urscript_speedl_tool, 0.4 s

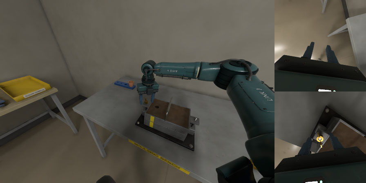R 57 354 432, 0 100 0, 97 0 25, 60. L -511 234 148, -24 90 37, 83 -1 55, 41. Base. Camera 478, 0 55 84, 100 0 0

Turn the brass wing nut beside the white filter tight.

speedl(in_tool([0.000, 0.002, -0.017, 0.00, -0.02, 0.00]), a=5) # right
rq_move(116) # right
speedl(in_tool([0.000, 0.000, 0.000, 0.00, 0.00, 0.00]), a=5) # left
rq_move(161) # left
set_base([0.000, 0.000, 0.000])
